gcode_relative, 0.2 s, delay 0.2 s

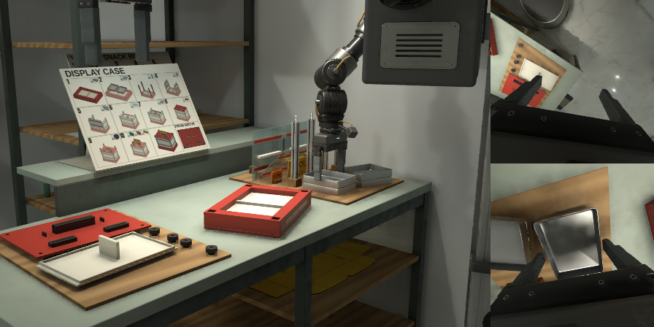R 341 -483 58, 0 0 -100, 33 94 0, 110. L 432 421 427, 0 0 -100, 0 100 0, 110. Base. Camera -50 1121 454, 37 -90 -22, -92 -38 0

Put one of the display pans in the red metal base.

G4 P0
